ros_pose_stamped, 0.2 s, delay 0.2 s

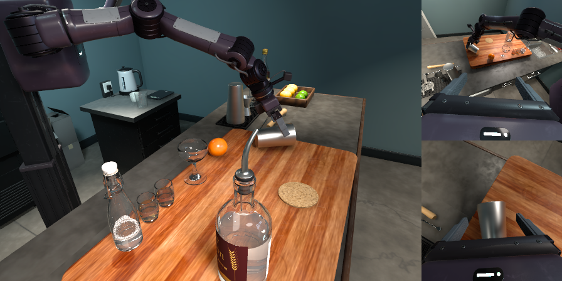R 754 -336 123, 46 -10 -88, -21 -98 1, 110. L 417 89 447, 23 -78 -58, -94 -33 7, 110. Camera 327 -1044 495, 22 86 -47, 96 -27 -4
right_pose: {position: {x: 0.7543, y: -0.3359, z: 0.1228}, orientation: {x: 0.965, y: -0.099, z: 0.240, w: 0.030}}
right_gripper: {position: 0.1099}
left_pose: {position: {x: 0.4170, y: 0.0893, z: 0.4468}, orientation: {x: 0.734, y: -0.501, z: 0.355, w: 0.291}}
left_gripper: {position: 0.1100}

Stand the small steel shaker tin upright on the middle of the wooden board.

right_pose: {position: {x: 0.7758, y: -0.3426, z: 0.0862}, orientation: {x: 0.965, y: -0.099, z: 0.241, w: 0.029}}
left_pose: {position: {x: 0.4176, y: 0.0886, z: 0.4467}, orientation: {x: 0.734, y: -0.501, z: 0.355, w: 0.290}}
